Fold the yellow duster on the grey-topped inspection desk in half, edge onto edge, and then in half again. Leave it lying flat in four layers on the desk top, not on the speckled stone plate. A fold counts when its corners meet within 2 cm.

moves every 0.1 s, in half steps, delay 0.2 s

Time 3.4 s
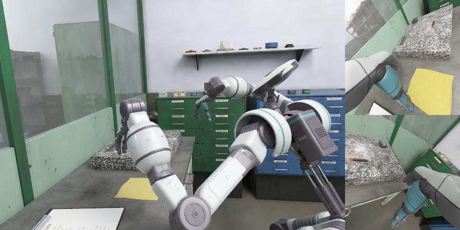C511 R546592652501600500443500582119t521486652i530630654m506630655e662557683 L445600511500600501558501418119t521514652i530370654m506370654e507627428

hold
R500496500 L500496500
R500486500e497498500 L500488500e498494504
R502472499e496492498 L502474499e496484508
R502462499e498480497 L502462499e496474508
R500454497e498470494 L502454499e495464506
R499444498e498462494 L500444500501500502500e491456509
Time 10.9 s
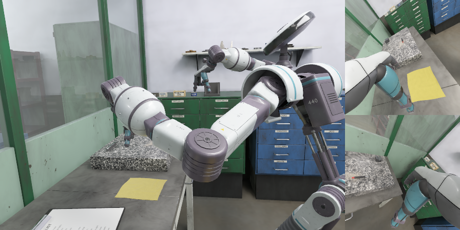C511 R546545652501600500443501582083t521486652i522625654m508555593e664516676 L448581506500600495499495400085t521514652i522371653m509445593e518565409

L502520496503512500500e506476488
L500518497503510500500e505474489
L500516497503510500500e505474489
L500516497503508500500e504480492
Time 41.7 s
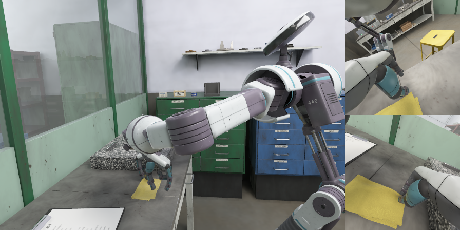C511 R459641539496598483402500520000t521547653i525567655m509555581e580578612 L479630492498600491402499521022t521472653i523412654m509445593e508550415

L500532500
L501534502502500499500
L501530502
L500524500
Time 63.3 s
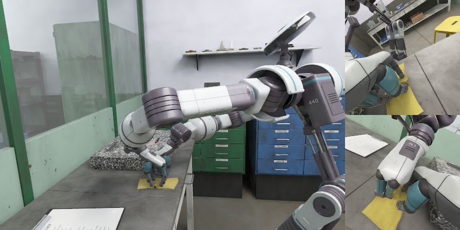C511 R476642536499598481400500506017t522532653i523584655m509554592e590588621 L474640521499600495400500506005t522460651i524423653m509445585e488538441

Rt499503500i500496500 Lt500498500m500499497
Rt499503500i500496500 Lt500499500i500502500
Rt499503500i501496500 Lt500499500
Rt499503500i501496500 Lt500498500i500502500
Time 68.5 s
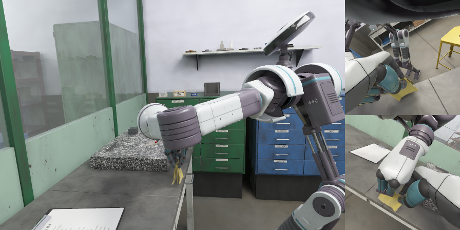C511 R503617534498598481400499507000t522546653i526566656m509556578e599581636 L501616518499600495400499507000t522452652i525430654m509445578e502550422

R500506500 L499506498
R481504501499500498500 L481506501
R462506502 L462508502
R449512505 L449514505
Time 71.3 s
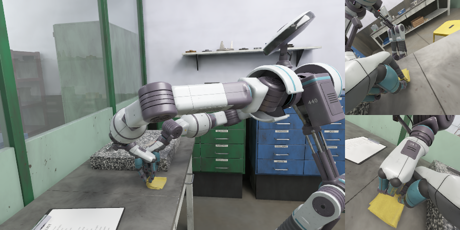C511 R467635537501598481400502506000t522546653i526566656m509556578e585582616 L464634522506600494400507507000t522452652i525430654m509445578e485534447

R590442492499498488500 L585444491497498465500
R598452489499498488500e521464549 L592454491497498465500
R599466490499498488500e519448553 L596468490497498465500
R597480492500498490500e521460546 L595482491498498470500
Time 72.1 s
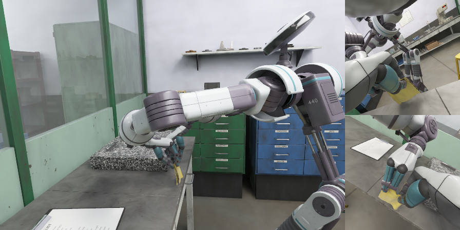C511 R502617534512597480401513504000t522546653i526566656m509556578e594571635 L499616518546589492411546503000t522452651i525430654m509445578e492541434

R525504497 L526504499
R512504499 L512504499
R494506502 L494504499
R480504502 L481506501
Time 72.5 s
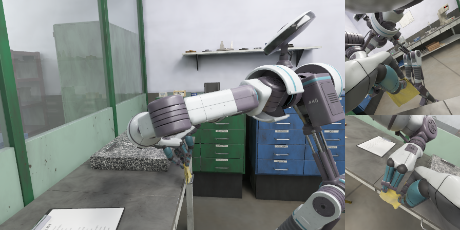C511 R511618533512597480401513504000t522546653i526566656m509556578e596572638 L507617517546588492412546503000t522452651i525430654m509445578e494543431

R462508502 L462510502
R449512505 L449512505
R440516506 L440514506
R439516507 L437516508
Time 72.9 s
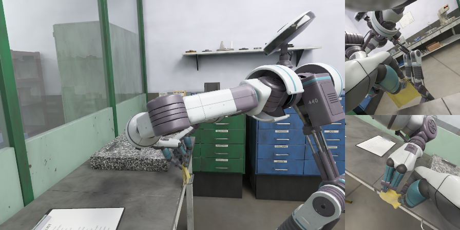C511 R506619533513597480401514504000t522546653i526566656m509556578e594572635 L503618518547588492412547503000t522452651i525430654m509445578e491541435

R437516506 L436516507
R436514507 L437516506
R436516507e478508469 L437518506
R437520508 L437520506
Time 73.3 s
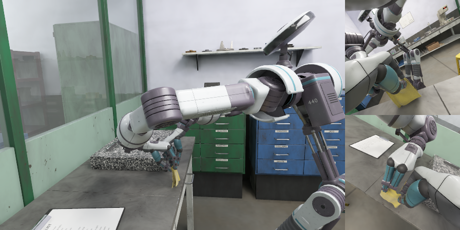C511 R495622534514597480401515504000t522546653i526566656m509556578e590571631 L491621519547588492412547503000t522452651i525430654m509445578e487537442

R439526504 L439526507
R440528506 L441530508
R446536504e486524463 L447536506
R453542507e490536463 L452538505e481506556
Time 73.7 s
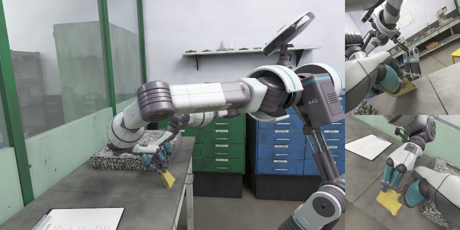C511 R482626536514597480401515504000t522546653i526566656m509556578e585572624 L479625520547588492412548503000t522452651i525430654m509445578e482533453

R462546502e493534466 L461542504
R468546503 L470542502
R478536501 L477534502
R486526501 L484522502
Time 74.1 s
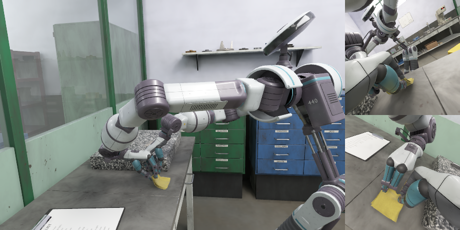C511 R472634537514597480401515503000t522546653i526566656m509556578e583578617 L469632521547588492412548503000t522452651i525430654m509445578e478534465

R493512500 L493510500
R497504500
R500500500501500502500
hold
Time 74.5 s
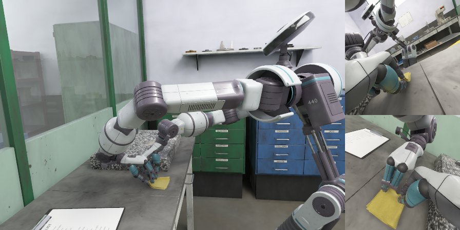C511 R468640537514597480401515504000t522546653i526566656m509556578e582580613 L465638522547588492412547503000t522452651i525430654m509445578e476535471

hold
L500500500501500504500t500500499i500501499m500500502
L498498501501502509500t500511501i499491501m500501509
L497496500502502516500t499518502i497483501
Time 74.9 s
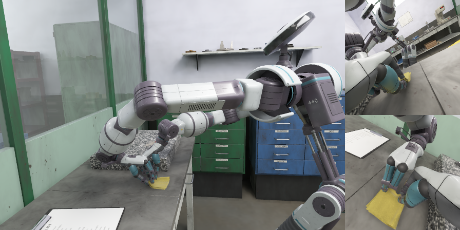C511 R468640537513597480401514504000t522546653i526566656m509556578e582580614 L465638521547588492412547503000t522452651i525430654m509445578e477535470

L497494500501502522500t500517502i498484501m499501511
L497494500501500526500
L498494501503502528500t500504500
L499496498503502528500m500499502
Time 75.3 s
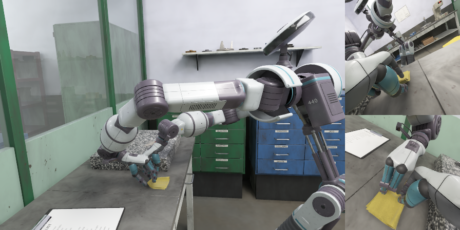C511 R468640537513597480401514504000t522546653i526566656m509556578e582580614 L464637522535593492407536505018t522469653i523414654m509446590e479533463

L497496500501502529500
L497496500501500526500
L498496501502500520500
L500498500502500516500
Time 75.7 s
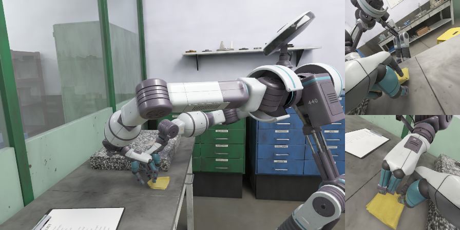C511 R468640537513597480401514504000t522546653i526566656m509556578e582580614 L463637522518598493402519506021t522471653i523413654m508446593e481532456

L501498502501502512500
hold
hold
hold
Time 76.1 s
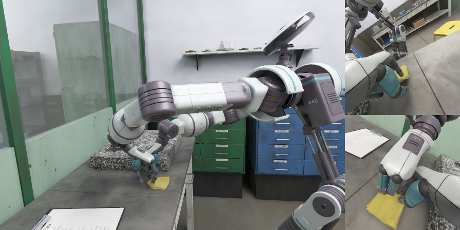C511 R468640537513597480401514504000t522546653i526566656m509556578e582580614 L462636522505600494400505507021t522471653i523412654m508445593e484533449

L502502499501500504500t500497500i500502500
L504502499500500507500t500495500i500506500
L507502500500500510500i501509500
L507504500500500510500t500496500i500504500
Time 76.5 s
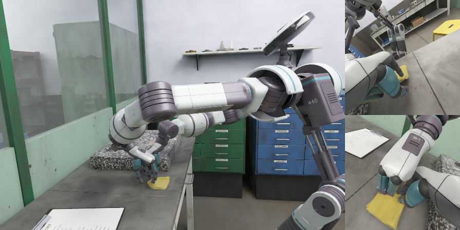C511 R468640537513597480401514504000t522546653i526566656m509556578e582580614 L462636522503600494400504507020t522469653i523413655m508445593e484534448

L506508498501500509500t499497500i500504500
L504512499502500506500t500497500
L502514499501500504500t500499500i500501500
L503512500501500504500t501495499i501505499m500500498
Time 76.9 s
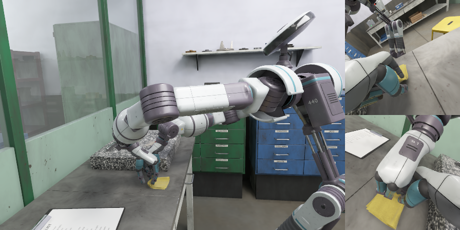C511 R468640537513597480401514504000t522546653i526566656m509556578e582580614 L464638522496600495400497507011t521464653i523421655m508445593e486535444

L502510499t500499500i500501500m500501500
L502510499t500497499i500503499m500500499
L500510500t500501501i500498501m500500501
Lt500499500i500500501
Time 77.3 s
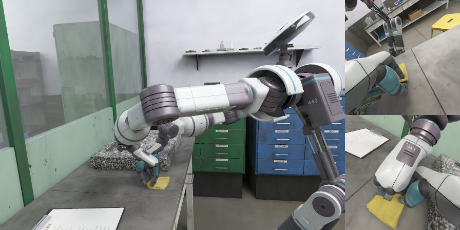C511 R468640537513597480401514504000t522546653i526566656m509556578e582580614 L464639522494600495400495507007t522462653i524423654m508446592e486536444

Lt500496499i500503499m500500498
Lt500501500i499497501m500500501
Li499495501m500500501
Li499493502
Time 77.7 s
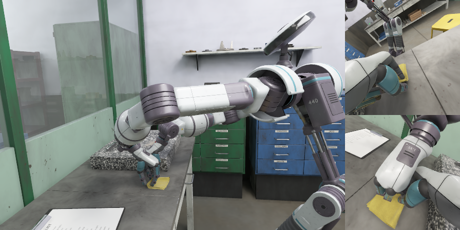C511 R469640537513597480401514504000t522546653i526566656m509556578e582580614 L464640522495600495400495507003t522459652i524427653m509446592e486535445

Lt500500501i499496502
Lt500496500i500500501
Lt500495500i500501501
L499510498t500494500i500502501
Lt500495500i500502501
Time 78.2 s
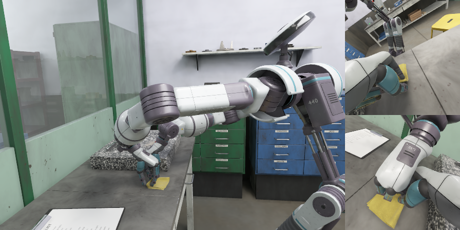C511 R469640537513597480401514504000t522546653i526566656m509556578e582580614 L464640522495600495400495507003t522460653i524427654m509446593e486535445

Lt500496500i501503501
Lt500495500i501504500
Li501505500
Lt500495500i500501500
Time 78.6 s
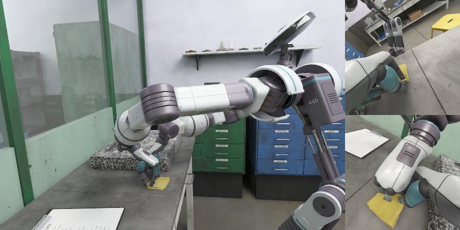C511 R469640537513597480401514504000t522546653i526566656m509556578e582580614 L464639522495600495400495507000t522455653i525431655m508446593e486535445

Lt500493499
Lt500495499i500504499
Lt501491497i501510497m500500498
Lt502487496i502515496m500501496
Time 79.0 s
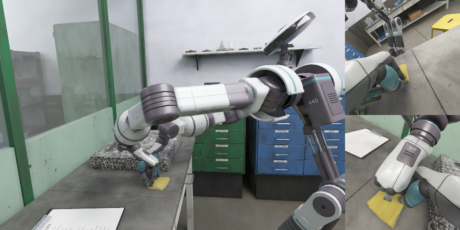C511 R469640537513597480401514504000t522546653i526566656m509556578e582580614 L464639522495600495400495507000t521453654i525431656m508446593e486535445

Lt502485495i503516495
Lm500500496
Lt502484495m500500496
Lm500500496
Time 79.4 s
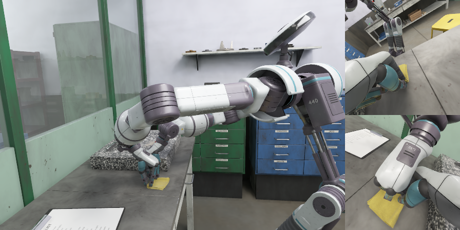C511 R469640537513597480401514504000t522546653i526566656m509556578e582580614 L464640522495600495400495507000t521454654i525433656m509446589e486535445

Lm500500496
Lm500500496
Lm500500496
Lm500500496
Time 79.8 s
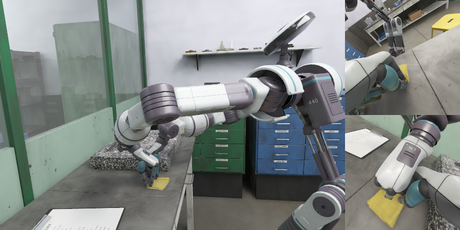C511 R469640537513597480401514504000t522546653i526566656m509556578e582580614 L464640522495600495400495507000t521454654i525434656m509446585e486535445

L496508498m500499497
R500496500499504498500 L498500497499506498500
R500490500498510497500 L499490496499510496500i502515495m500498498
R503482498498514494500 L502480496498514494500
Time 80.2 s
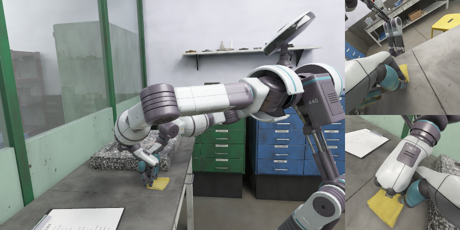C511 R469640537513597480401514504000t522546653i526566656m509556578e582580614 L464639522495600495400495507000t521454654i525433656m509446580e486535445

R509478496500516493500 L506472495500516493500
R513476493497516492500 L511470495499518491500t502483495i502515495
R513480493496514491500 L513474493497518490500
R509490496498510494500 L508484497
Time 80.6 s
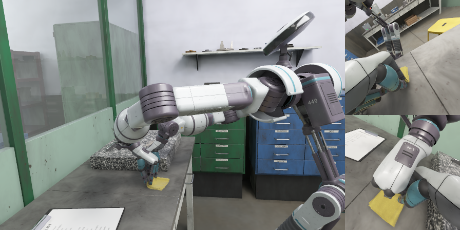C511 R470636536515596478403518514000t522546653i526566656m509556578e581578614 L465635521499600495401500517000t521454654i525434656m509444578e486534445

R503496498500504497500 L502496499498504497500
hold
hold
hold
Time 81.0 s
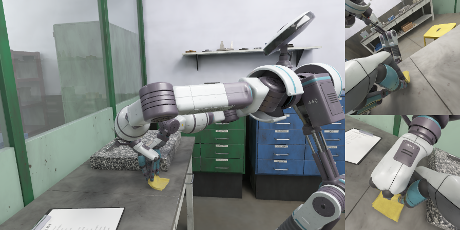C511 R471634535516596476404521519000t522546653i526566656m509556578e580577613 L466632520502600494403504524000t521454654i525434655m509444578e485534446

R513480493494506492500 L513480493499506491500
R527460486491512484500 L527460486494514482500
R548446478489514481500e497472512 L545446477492520476500
R567446469489516478500e499462523 L561444471491522474500
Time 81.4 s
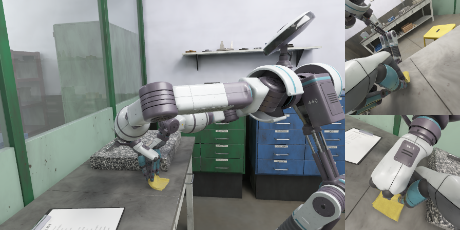C511 R473631534519594473406525521000t522546653i526566656m509556578e580576614 L468630519506600493404508526000t521454654i525434655m509444578e485534446

R578450468485516476500e505468528 L571448469489520474500
R586460465484512474500e507464534 L577458467487518475500
R590474467484508477500e515478534 L578472468489516478500
R587484467486506481500 L578484468492512481500
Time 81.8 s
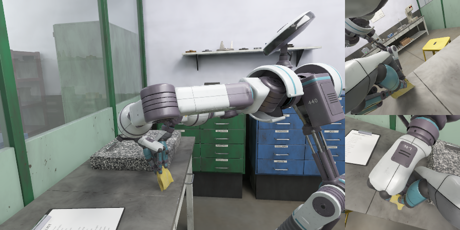C511 R487621528528588462413540528000t522546653i526566656m509556578e581569619 L481619513521597485411525539000t521454654i525434655m509444578e487535442

R578494468490502485500 L571494471493508487500
R565500471492500489500 L559500472
R545504477 L542502480498500497500
R529504486 L527504486
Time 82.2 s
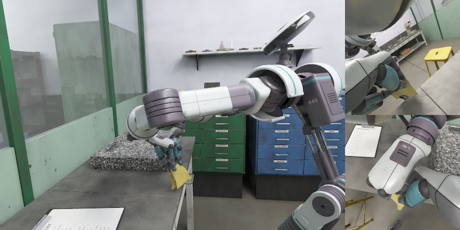C511 R504617521536581454419552527000t522546653i526566655m509556578e585570624 L496616507529593478418536544000t521454654i525434656m509444578e491540436

R514506495 L511504495
R501506502 L502506499
R490508507 L490508507499500498500
R479508512 L479510512498500497500
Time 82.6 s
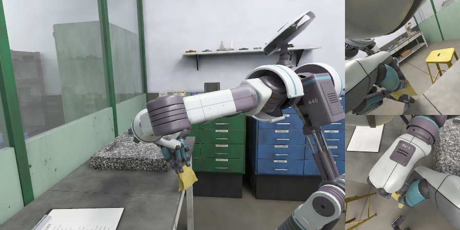C511 R509618518537580453420553527000t522546653i526566656m509556578e585571625 L501616504530593478418537543000t521454654i525434656m509444578e493542433

R465514520 L465512520497500495500
R454516525 L454516525497500492500e468466562
R448518530 L446518531498500494500
R446518531 L445520532497500495500
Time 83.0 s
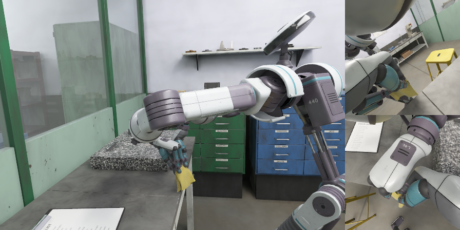C511 R505620520538579453420554526000t522546653i526566656m509556578e585571624 L498618506532592476419539543000t521454654i525434656m509444578e489538439

R445518532 L443518534
R445520532 L443522534500500500500
R443524534 L443526531
R443530531501500502500 L445530530
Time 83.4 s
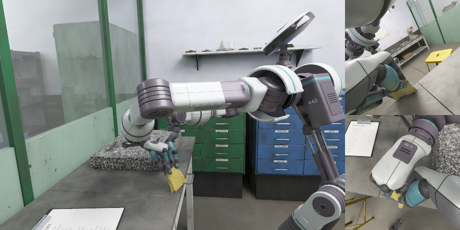C511 R493624527539579453420554526000t522546653i526566655m509556578e582571620 L485622514536590474420544541000t521454654i525434656m509444578e480530458

R449538529 L451536528
R456542524 L456542524
R464544521 L464544521
R470540517 L470540517e489504557
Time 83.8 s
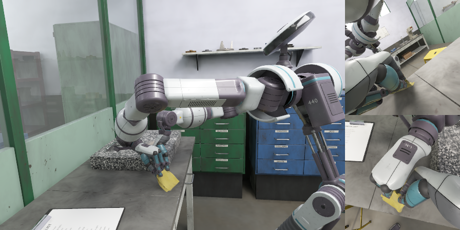C511 R482631534539579453420555526000t522546653i526566656m509556578e580573615 L475629520536590475420544541000t521454654i525434656m509444578e476529473

R478532514 L478532511e492498550
R484522509 L484522509e496496535
R494512505 L494512505e498496518
hold
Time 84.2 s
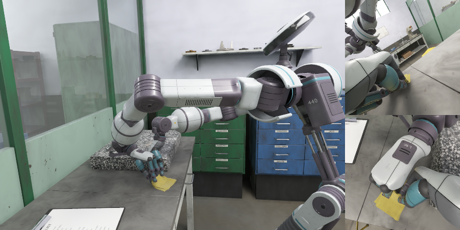C511 R477638537539579453420555526000t522546653i526566656m509556578e578574612 L469636523536590475420544541000t521454654i525434656m509444578e475529482

L500500500
hold
R500498500501500502500 L500498500
R503490500502498503500 L503490498499498498500
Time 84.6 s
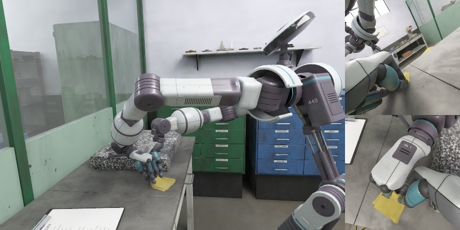C511 R476639537538579453420554526000t522546653i526566656m509556578e578575611 L468638523536590475420543542000t521454654i525434656m509444578e474529484

R508478497503496505500 L509478496498494497500
R520460493509492509500e509484526 L524462492496486491500
R535444490512488513500 L538448488493480487500
R551434485514484517500 L556440482494478485500
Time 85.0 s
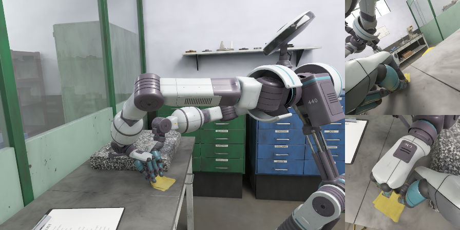C511 R476637537537581455419552526000t522546653i526566656m509556578e579574612 L469636523537589475420544540000t521454654i525434656m509444578e475528483

R566432482514484519500 L572436477494478485500
R581442479512482521500 L587444474494476482500
R590450477511482519500 L593454472494476482500t502483495
R590466477510482517500 L595468474494476482500
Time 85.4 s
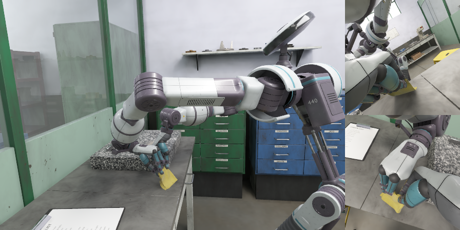C511 R485625535531589466411539522000t522546653i526566656m509556578e582567622 L480624520548585477419553527000t521454654i525434656m509444578e477527469

R586482480508486514500e528492539 L590484475496480484500
R574502484506490508500e525508529 L578502478499486488500
R562518487e520522518 L564518486
R543540491e521558502 L545538490
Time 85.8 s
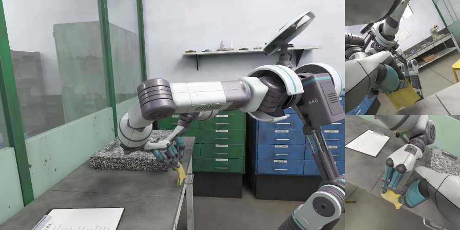C511 R505618531520595477404523514000t522546653i526566656m509556578e589563634 L501617515560578483423562512000t521453654i525434656m509444578e486535445

R526556496e524576495 L527556493
R509566499e523578488 L510566497
R497566502e522580482 L500568500
R488558504e517566483 L491558501
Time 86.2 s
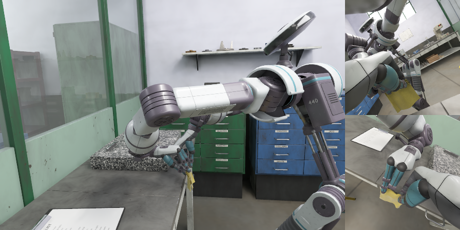C511 R513626529520595478404523513000t522546653i526566656m509556578e594576633 L510625513562577485424564511000t521453654i525434656m509444578e484535448

R484546504 L482544503
R475526506 L474528504
R467518506 L466518505
R459508508 L460508506
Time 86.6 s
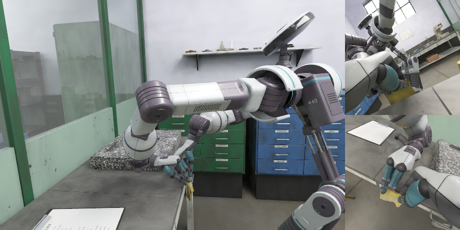C511 R511636529521595478404524512000t522546653i526566656m509556578e596585631 L508635514562577485424564511000t521453654i525434656m509444578e481534457

R455502510 L455502510
R454498511 L454500511
R451498511 L451500511
R449500512 L450500509
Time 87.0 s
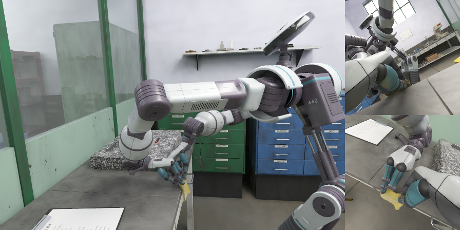C511 R502639531521595478404524513000t522546653i526566656m509556578e592583627 L499637515562577485424564511000t521453654i525434656m509444578e478534465

R449500512 L450502509
R449500512 L451502511
R449498512 L451500511
R451500511e484498477 L451500511
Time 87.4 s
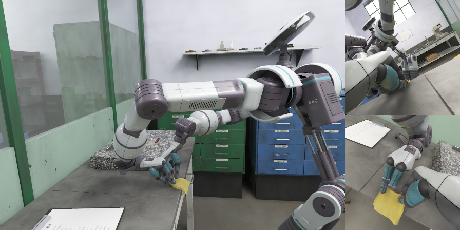C511 R492639533521595478404524512000t522546653i526566656m509556578e588581623 L489637517562577485424564511000t521453654i525434656m509444578e476534472

R454498508 L455500510
R460500509 L461502508
R466498507 L469500508
R481500504 L482500503
